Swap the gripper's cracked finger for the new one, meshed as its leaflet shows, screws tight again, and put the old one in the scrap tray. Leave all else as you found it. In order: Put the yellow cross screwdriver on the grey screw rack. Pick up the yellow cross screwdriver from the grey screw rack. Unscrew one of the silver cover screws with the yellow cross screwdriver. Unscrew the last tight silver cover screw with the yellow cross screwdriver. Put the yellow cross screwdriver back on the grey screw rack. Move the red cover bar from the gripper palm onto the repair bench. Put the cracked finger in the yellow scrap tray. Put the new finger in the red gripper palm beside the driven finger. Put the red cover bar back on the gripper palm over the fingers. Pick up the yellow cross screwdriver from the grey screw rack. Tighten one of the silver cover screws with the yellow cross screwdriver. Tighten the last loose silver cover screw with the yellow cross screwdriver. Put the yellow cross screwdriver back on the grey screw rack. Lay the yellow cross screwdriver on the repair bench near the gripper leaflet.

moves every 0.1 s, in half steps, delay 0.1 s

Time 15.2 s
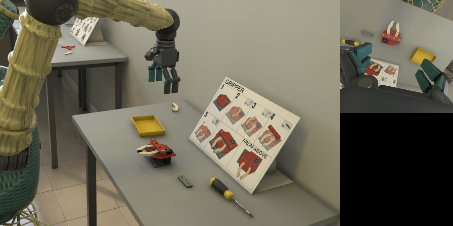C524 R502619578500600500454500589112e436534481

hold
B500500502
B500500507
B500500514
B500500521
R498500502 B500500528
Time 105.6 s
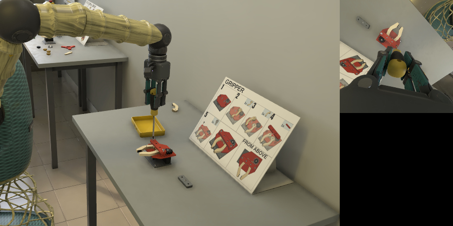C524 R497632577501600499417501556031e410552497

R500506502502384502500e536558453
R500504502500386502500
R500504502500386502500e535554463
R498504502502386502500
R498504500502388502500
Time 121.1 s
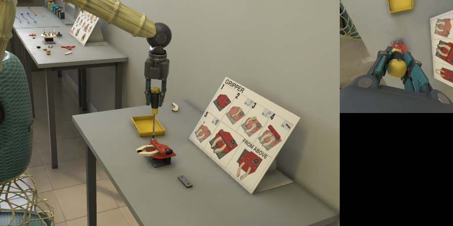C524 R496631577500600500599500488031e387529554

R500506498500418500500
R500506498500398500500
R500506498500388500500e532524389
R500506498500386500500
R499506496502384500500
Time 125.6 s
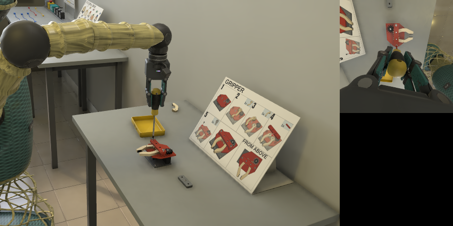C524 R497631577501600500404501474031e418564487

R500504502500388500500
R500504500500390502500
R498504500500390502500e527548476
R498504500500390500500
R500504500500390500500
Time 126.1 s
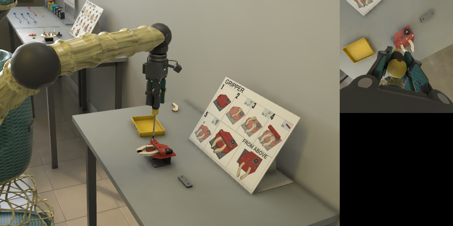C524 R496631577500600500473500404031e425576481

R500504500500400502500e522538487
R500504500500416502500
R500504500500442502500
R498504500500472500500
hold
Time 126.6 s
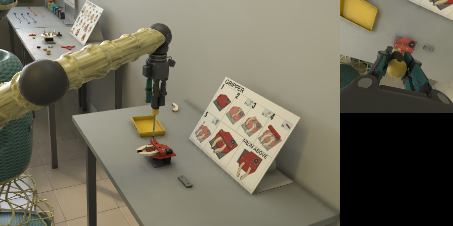C524 R497631577500600500552500415031e429584478

hold
R502504502
R502500502
R502488502
R505478495500504500500
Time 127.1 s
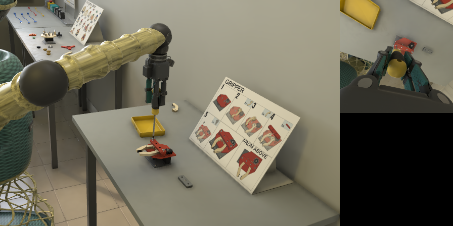C524 R497631577500600500555500417031e430584478

R508472487500514500500
R524480469500534500500e493498495
R548490439498564502500e491500491
R566498417499584504500e489496491
R571500410496594503500e489494493
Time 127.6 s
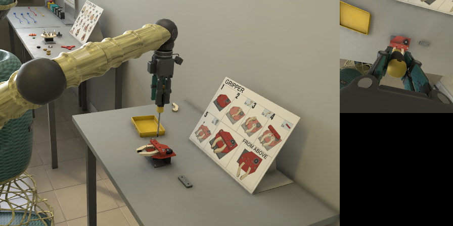C524 R501626572500600500538500407031e428583477

R571508410494598501500e494494497
R571518410492598501500e498498500
R571528408492598501500e504500503
R571534408492598499500e509504505
R559540424492582499500
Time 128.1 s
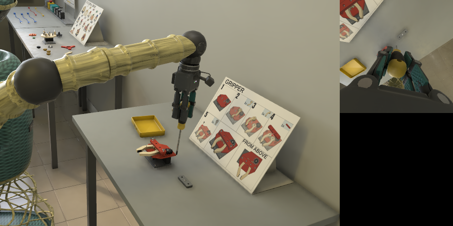C524 R522630545495600499443496418031e427582477

R541550446494558499500
R524554471496534499500
R511550489
R502536498
R498516502500500500500
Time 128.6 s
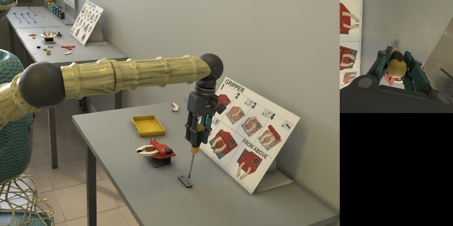C524 R532642531494600497411493454031e430585477

hold
hold
R500498502
hold
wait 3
R497504504498500498500
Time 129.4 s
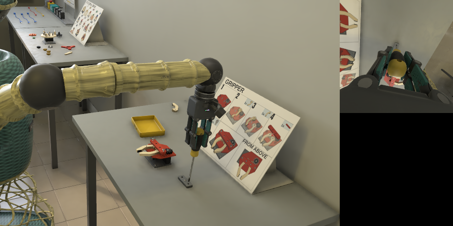C524 R532645532494600497411493454031e430586476

R493510509494500497500
R495512507
R499510504e504508497
R506510501499500504500
R513508504495500511500
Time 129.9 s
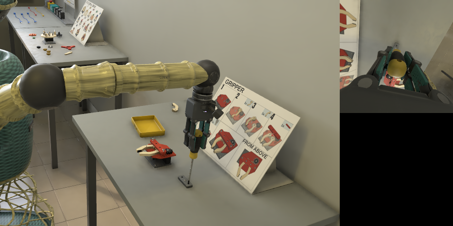C524 R532648533495600494411493454031e430586476

R515506510494500513500
R513504510493500511500
R507502505497500506500
hold
hold
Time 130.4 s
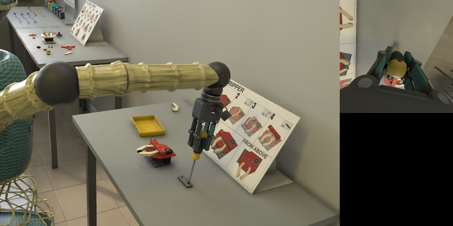C524 R535649534486599490412483455031e436587484

R500500502
hold
hold
R498500502500500498524
hold
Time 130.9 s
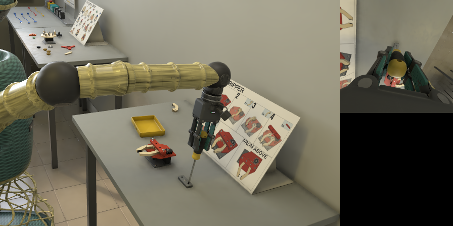C524 R535649534486598490413483455031e437587485

R500502498
R500500498
hold
hold
hold
hold
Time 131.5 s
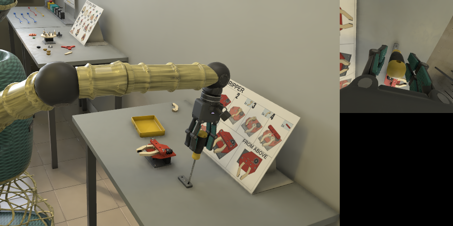C524 R535649534486599490412483455055e436587484

R503480504
R505458505
R509428507
R511412511500500500485e504478530
R499426520502500498500e496480517
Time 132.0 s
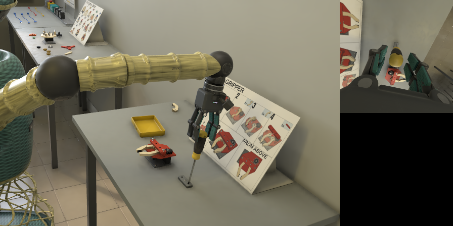C524 R537638535486599490412483455055e436584487

R480456531505500493500e481482494
R454492546509500489500e466484468
R433526561508500487500e459490453
R424548567507500489500e464498454
R422560565507500493500
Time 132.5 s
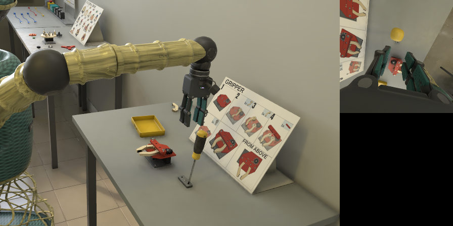C524 R528633545494600495412492454040e430579484

R424566563507500495500
R425568560505500495500
R433568555504500497500e494508483
R444568548504500499500e503512490
R460558535e505510495
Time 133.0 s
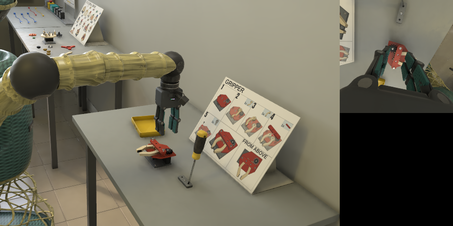C524 R507652563500600499411500454040e425579477

R473540524e506508499
R485518512
hold
R500500502
hold
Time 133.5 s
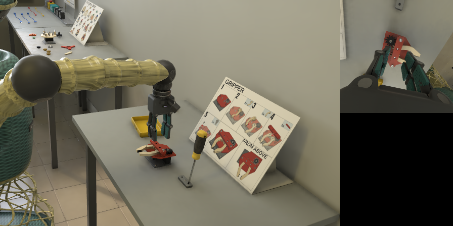C524 R502659567500600500411500454040e426581476

hold
hold
hold
R500514502
R500528500
R500538498
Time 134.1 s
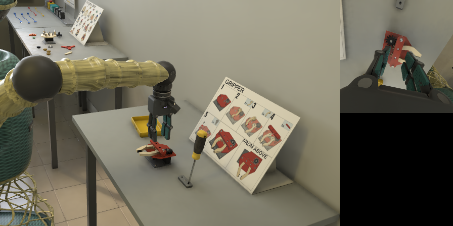C524 R502661567500600500411500454040e426581477

R498538500
R498530502
R500518502e506510497
R500508500e503508496
hold
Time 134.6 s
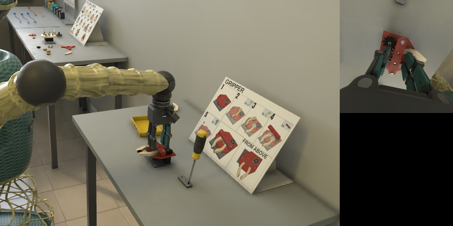C524 R502669567500600500411500454040e428584476

hold
hold
hold
R500500502500500500460
hold
hold
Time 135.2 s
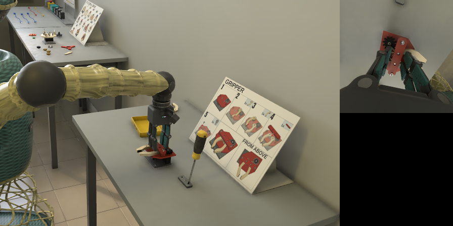C524 R502670567500600500411500454034e428584476

hold
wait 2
R500496502
R500492500
R500490500
R500490502
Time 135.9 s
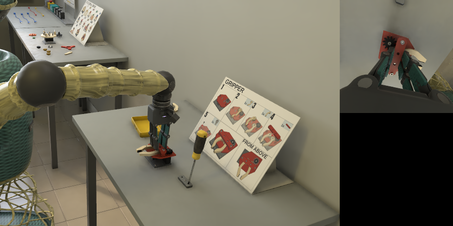C524 R502669567500600500411500454021e428584476

R500492502
hold
R498498500
hold
hold
hold
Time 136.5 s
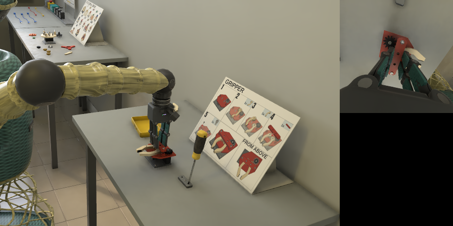C524 R502667567500600500411500454021e428583476

R498480502
R491462507
R467466525e486482502
R441482540e489482506
R428494550e489478510
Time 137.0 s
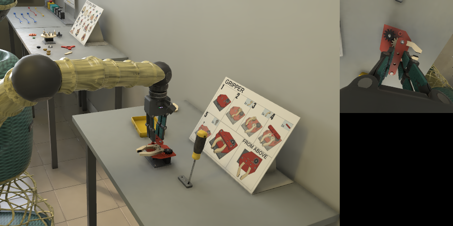C524 R497662571500600500411500454021e426581477

R422498555e490476513
R419504555e494478517
R422512553e496480519
R437536543e509492519
R456564530e520506517
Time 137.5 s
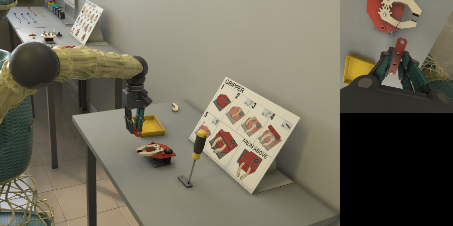C524 R476663585501600500411501454021e423574481

R478580517e528518514
R491578507e528522510
R496558503e521518505
R500538500e515512504
R500524502e510508503
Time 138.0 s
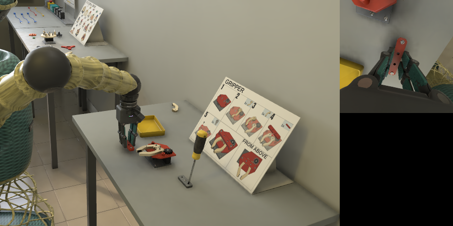C524 R471682588500600500411500454021e430577485

R498516502e506506503
R498508500e502504502
hold
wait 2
R500500500500500500518
hold
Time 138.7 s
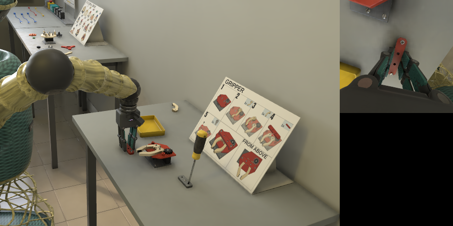C524 R471685588500600500411500454021e431579485

hold
hold
hold
hold
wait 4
R498484500
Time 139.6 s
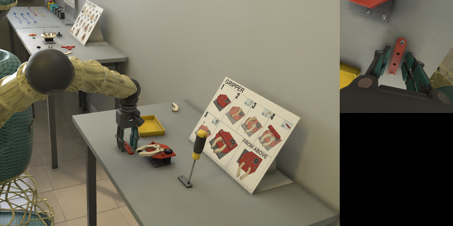C524 R471685588500600500411500454040e431579485

R500464498500500500540
R509442491500500500540
R524430481500500500540e475490479
R544436464500500500540e478502471
R562452449500500500536e484510470
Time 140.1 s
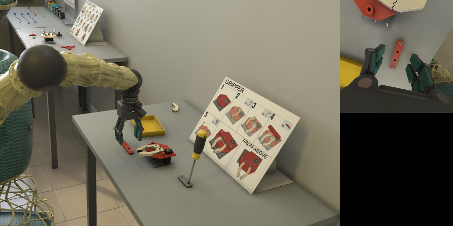C524 R474673586500600501411500454076e426576482

R567470441e488516471
R563482441e493518475
R547490456e498514484
R531494472e501508492
R515498488e500502498
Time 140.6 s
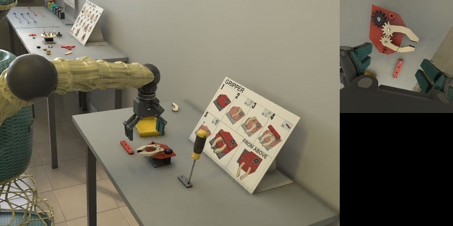C524 R489665572499600501411500454112e423580475

R504500497e500500502
Re500500502
hold
hold
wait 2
R500512500
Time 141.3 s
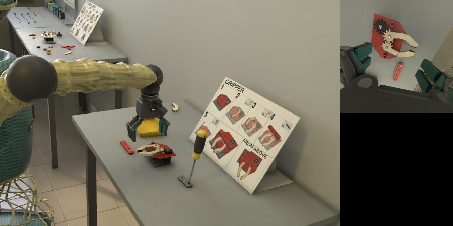C524 R491665570500600501411500454112e423581474

R500526500
R500538500
R500538500
R500530500
R500520500e508510499
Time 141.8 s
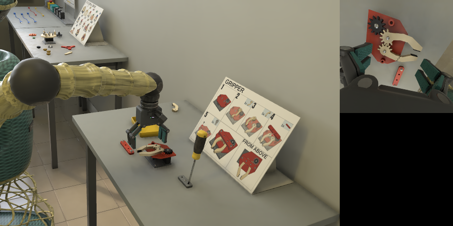C524 R491673570500600501411500454112e425582474

Re504506499
R500502500
hold
hold
R500500500498500500480
hold
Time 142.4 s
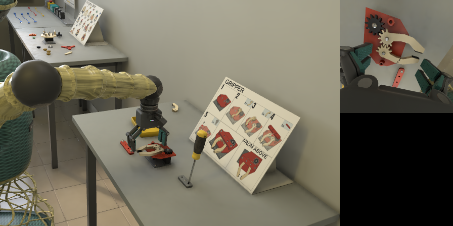C524 R492675570500600501411500454112e426583474

hold
hold
hold
R498498502500500500493
R498498502500500500504
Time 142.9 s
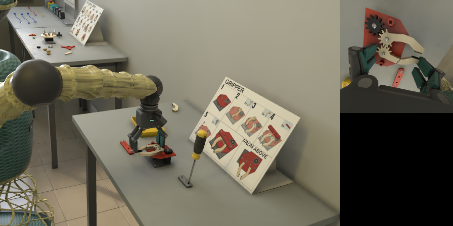C524 R491675570500600500411500454097e426583475

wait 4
R500492500
R500486500
R498478502
R498474502
R499466504500502500500e492492497
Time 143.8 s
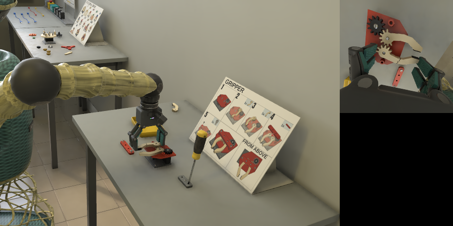C524 R491672570500600500411500454097e425582475

R498462512500508498500e495488505
R499474540500530500500e506472533
R501488572500552500500e519458568
R501502601498572500500e529450597
R499508613500584500500e529446615
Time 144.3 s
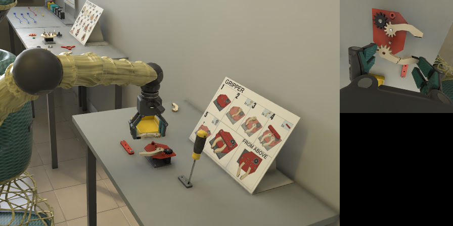C524 R491665578500600500403500474097e426576482

R499514617500588500500e526448624
R500514621502588498500e521452630
R500514623502588498500e514456635
R500514621502588498500e508462640
R500514619502584500500e502468639
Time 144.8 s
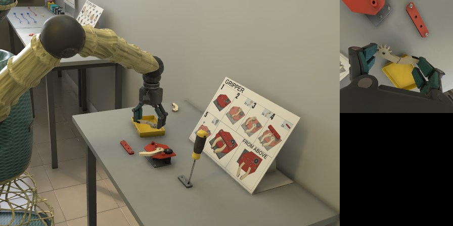C524 R491668607500600499412500547097e433562518

R499512611502578500500e497476630
R499508585502562498500e495484600
R501504554502542498500
R501500524502520500500
hold
